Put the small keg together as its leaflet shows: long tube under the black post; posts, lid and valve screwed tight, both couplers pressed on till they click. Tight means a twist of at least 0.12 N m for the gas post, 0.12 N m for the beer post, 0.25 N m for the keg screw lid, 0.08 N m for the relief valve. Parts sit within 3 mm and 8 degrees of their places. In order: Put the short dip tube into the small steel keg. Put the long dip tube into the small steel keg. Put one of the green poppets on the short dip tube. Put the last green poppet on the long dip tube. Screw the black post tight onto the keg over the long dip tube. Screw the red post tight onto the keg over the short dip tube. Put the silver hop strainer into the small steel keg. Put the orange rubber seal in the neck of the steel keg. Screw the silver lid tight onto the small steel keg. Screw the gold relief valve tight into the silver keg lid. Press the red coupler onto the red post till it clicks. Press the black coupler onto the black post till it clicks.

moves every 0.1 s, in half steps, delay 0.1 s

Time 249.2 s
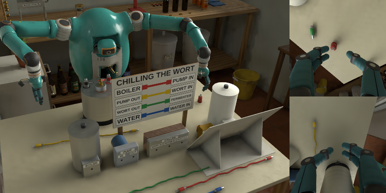C533 R367725581500600500451500587021t500480646i512519647m488518646e319652637 L590747655500600500404500529044t500531645i512470647m488470647e569672725

L513528505
L503512503
hold
hold
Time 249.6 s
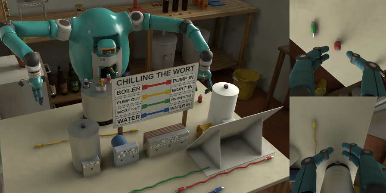C533 R367725581500600500451500587021t500480646i512519647m488518646e319652637 L593752656500600500404500528044t500531645i512470647m488470647e568675725

hold
L500516500
L499534501
L499548501
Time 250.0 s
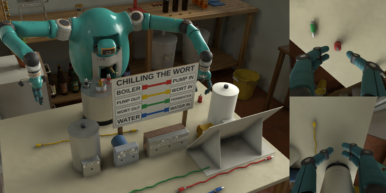C533 R367725581500600500451500587021t500480646i512519647m488518646e319652637 L592754656500600500404500528044t500531645i512470647m488470647e568676725

L500548500
L499544501
L500536500
L500526500
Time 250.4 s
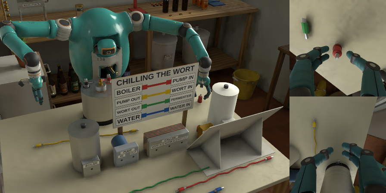C533 R367726581500600500451500587021t500480646i512519647m488518646e319652636 L592763657500600500404500528044t500531645i512470647m488470647e568680723

L501512501
hold
L500500500
Lt500496500i500504500m500504500
Lt500488500i500512500m500512500
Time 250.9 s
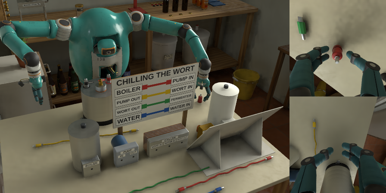C533 R367725581500600500451500587021t500480646i512519647m488518646e319652637 L592766657500600500404500528044t500531645i512470647m488470647e568682723

L500500500i500512500
Lt500488500i500512500m500512500
Lt500499500i500501500m500501500
Lt500495499i500504499m500504499
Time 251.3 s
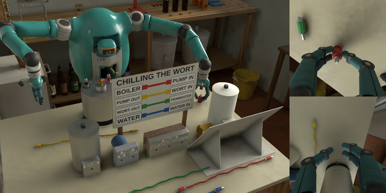C533 R367725581500600500451500587021t500480646i512519647m488518646e319652637 L592766657500600500404500528019t500519646i512482647m488482647e568682723

Lt500491496i500507497m500507497
Lt500486495i500511496m500511496
Lm500510497
Lt500489496
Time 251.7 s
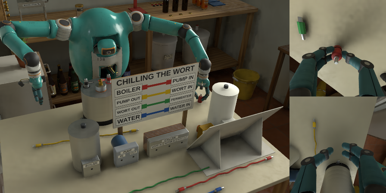C533 R367726581500600500451500587021t500480646i512519647m488518646e319652637 L592766657500600500404500528016t500517645i512484646m488483646e568682723

hold
hold
L489474500
L472450499
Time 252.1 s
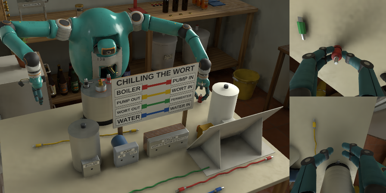C533 R367726581500600500451500587021t500480646i512519647m488518646e319652637 L592766657500600500404500528016t500517645i512484646m488483646e568682723

L445442491
L418450486
L406452481
L403452484
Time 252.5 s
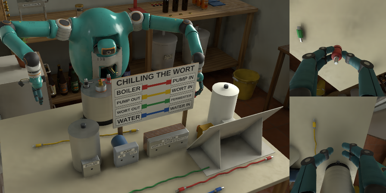C533 R367725581500600500451500587021t500480646i512519647m488518646e319652637 L579754654501600499404501528016t500517645i512484646m488484646e569676726

L399454485
L399456488e498478486
L400454487
L403452487
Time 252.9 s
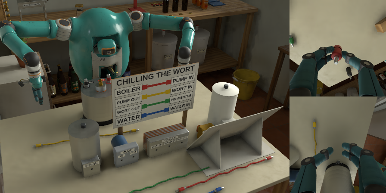C533 R367725581500600500451500587021t500480646i512519647m488518646e319652636 L557744651501600499404501528016t500517645i512484646m488484646e568672724

L403454487499500501500
L406454487
L409456484
L410456480
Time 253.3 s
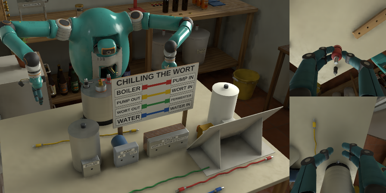C533 R367726581500600500451500587021t500480646i512519647m488518646e319652636 L537734648501600498404501528016t500517645i512484646m488484646e567669718

L410458480
L409456484
L407454488
L407454488e467480435
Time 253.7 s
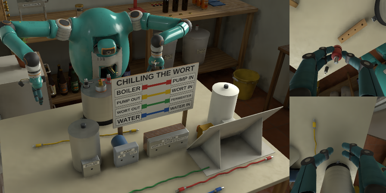C533 R367726581500600500451500587021t500480646i512519647m488518646e319652636 L517725643501600499404501528016t500517645i512484646m488484646e563668705

L401452488e461476432
L400450487
L401452485
L403454484499500501500
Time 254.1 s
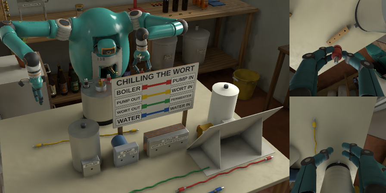C533 R367725581500600500451500587021t500480646i512519647m488518646e319652636 L496714640501600499404501528016t500517645i512484646m488484646e555663690

L400456484
L399458485
L401456485
L403456484
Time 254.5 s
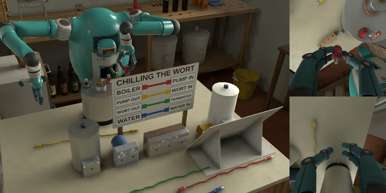C533 R367725581500600500451500587021t500480646i512519647m488518646e319652636 L475705637500600498404501528016t500517645i512484646m488484646e541658675

L402464482
L406478481
L430506486
L458532493
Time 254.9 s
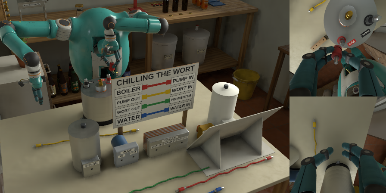C533 R367726581500600500451500587021t500480646i512519647m488518646e319652636 L455698632500600498404501528016t500517645i512484646m488484646e524653664

L482530498
L497514500
hold
hold
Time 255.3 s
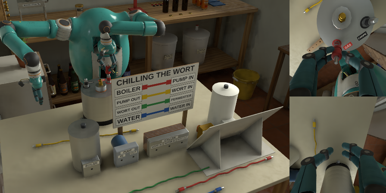C533 R367725581500600500451500587021t500480646i512519647m488518646e319652636 L451703632500600498404501528016t500517645i512484646m488484646e519655662

L500500500
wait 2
L501502499501500499500
L503506500504500496500
L503506500
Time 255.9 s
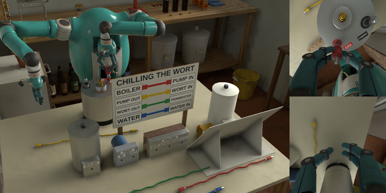C533 R367725581500600500451500587021t500480646i512519647m488518646e319652637 L451704632501600499404501528016t500517645i512484646m488484646e519655662

L503506500
L501506499
hold
L500504500
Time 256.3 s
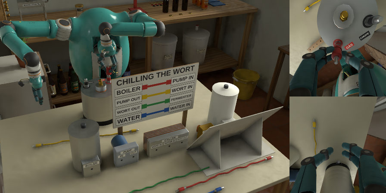C533 R367725581500600500451500587021t500480646i512519647m488518646e319652637 L452705632502600500404502528016t500517645i512484646m488484646e519656661

L501506501
L501508501
L501506501
L500506500
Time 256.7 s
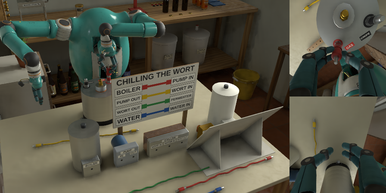C533 R367725581500600500451500587021t500480646i512519647m488518646e319652637 L452706632502600500404502528016t500517645i512484646m488484646e519656661

L500506500
L500506500
L500504500
hold
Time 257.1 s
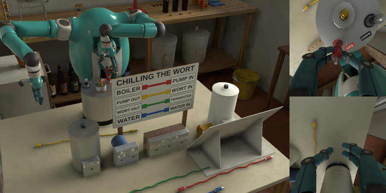C533 R367726581500600500451500587021t500480646i512519647m488518646e319652637 L452707632502600500404502528016t500517645i512484646m488484646e519657661

hold
Lt500487495i500511497m500511496
L500502500t500479490i500517493m500517492
L500506500t500478489i500518493m500518492
L500506500t500477489i500519492m500518492
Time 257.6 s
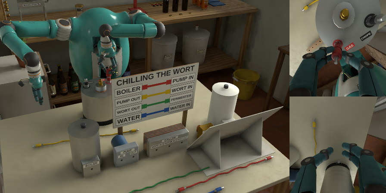C533 R367725581500600500451500587021t500480646i512519647m488518646e319652637 L452708632502600500404502528015t500516645i512484646m488485646e519657661

L500506500
L500506500
L500506500
L500508500
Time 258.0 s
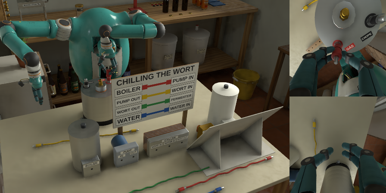C533 R367725581500600500451500587021t500480646i512519647m488518646e319652637 L452709632502600500404502528014t500516644i512484646m488485646e519658661

L500508500
L500508500
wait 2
L500502500
L500498500
L500496500
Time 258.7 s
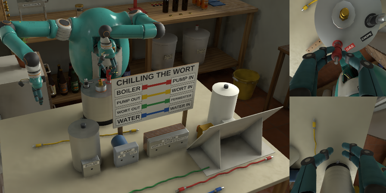C533 R367726581500600500451500587021t500480646i512519647m488518646e319652636 L452709632502600500404502528014t500516644i512484646m488485645e519658661

L499494499
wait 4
L500496500
L499498499t500483493i500514495m500514495
Lt500494498i500505499m500505499
Lt500501500i500499500m500499500
Lt500502500i500498500m500498500
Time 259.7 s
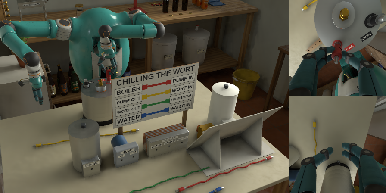C533 R367725581500600500451500587021t500480646i512519647m488518646e319652637 L452709632502600500404502528016t500517645i512484646m488484646e519658661

Lt500503499i500497499m500497499
L500500500t500504499i500496499m500496499
Lt500511500i500488500m500488500
Lt500511501i500489501m500487501
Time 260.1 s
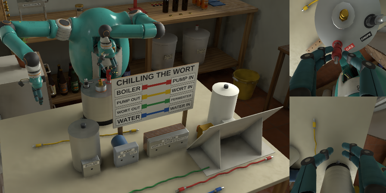C533 R367725581500600500451500587021t500480646i512519647m488518646e319652637 L451708632502600500404502528024t500521644i512480646m488480646e519658661

Lm500491501
Lm500497500
Li500499500
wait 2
L500470500
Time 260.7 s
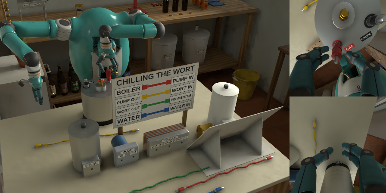C533 R367726581500600500451500587021t500480646i512519647m488518646e319652636 L452709632502600500404502528043t500530645i512470647m488470646e519658661

L507442504
L532436519
L560450537
L582472550e579480547
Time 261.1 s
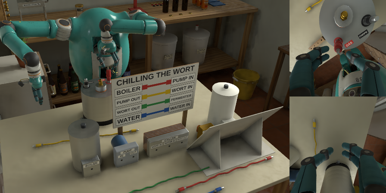C533 R367725581500600500451500587021t500480646i512519647m488518646e319652637 L454699634502600500404502528043t500530645i512470647m488470646e521653663

L593496556e590474561
L592518554e590488567
L587534553e583512565
L585544550e578526569
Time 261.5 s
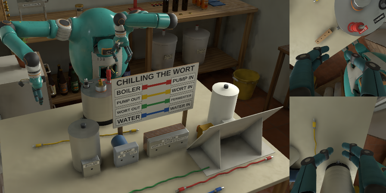C533 R367726581500600500451500587021t500480646i512519647m488518646e319652636 L472697645502600499404502528043t500531645i512470647m488470646e539649675

L586552548
L585554547
L585556547
L586552545
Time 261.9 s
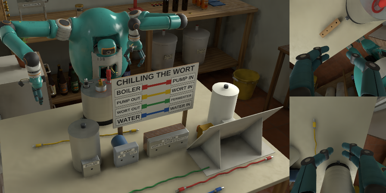C533 R367725581500600500451500587021t500480646i512519647m488518646e319652637 L491708656501600500404502528043t500530645i512470647m488470646e555655692

L588548547501500501500
L585548550
L583552551
L582552552
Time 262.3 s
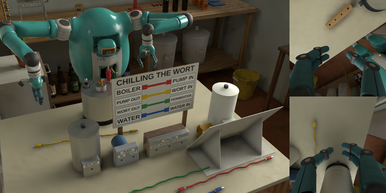C533 R367725581500600500451500587021t500480646i512519647m488518646e319652637 L509719667500600500404500528043t500530645i512470647m488470646e566660715

L583550551
L586552548
L588554547
L587556550
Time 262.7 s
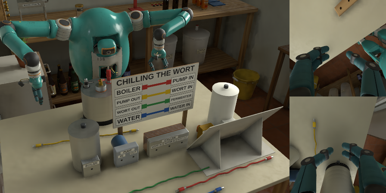C533 R367725581500600500451500587021t500480646i512519647m488518646e319652637 L527730678500600500404500528043t500531645i512470647m488470646e568659738

L583554551499500501500
L585550550
L582546547
L560550535
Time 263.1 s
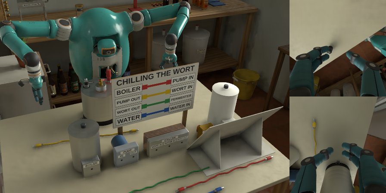C533 R367725581500600500451500587021t500480646i512519647m488518646e319652637 L545742689500600500404500528043t500531645i512470647m488470646e565654755

L536550521
L515534508
L504514502
hold
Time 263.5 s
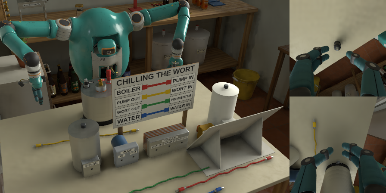C533 R367726581500600500451500587021t500480646i512519647m488518646e319652637 L554752694499600500404500528043t500531645i512470647m488470646e564654758

hold
L500518503
L501538504
L501546504
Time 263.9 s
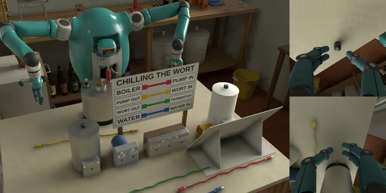C533 R367725581500600500451500587021t500480646i512519647m488518646e319652637 L554753695500600500404500528043t500531645i512470647m488470646e565655757

L501544501
L501542499
L500538497
L500526500
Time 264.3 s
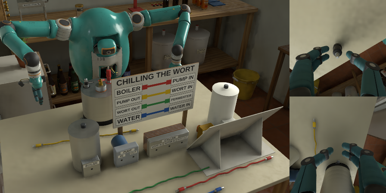C533 R367725581500600500451500587021t500480646i512519647m488518646e319652636 L554763695500600500404500528043t500531645i512470647m488470646e566661755

L497512500
hold
L500500500
hold
